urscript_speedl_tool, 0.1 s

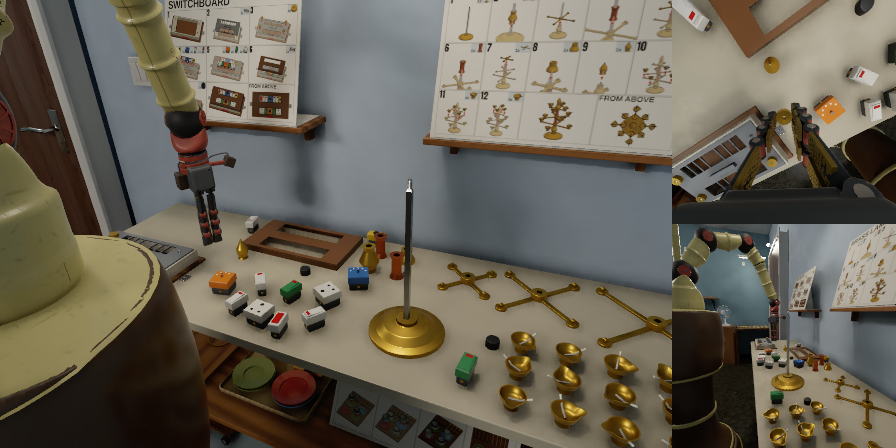R -334 485 956, 1 100 -1, 55 -1 -84, 24. Base. Camera 593, -2 45 89, 100 5 0

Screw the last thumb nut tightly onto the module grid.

speedl(in_tool([-0.100, -0.203, 0.021, 0.04, 0.03, -1.67]), a=5)
rq_move(226)
set_base([0.000, 0.000, 0.00])
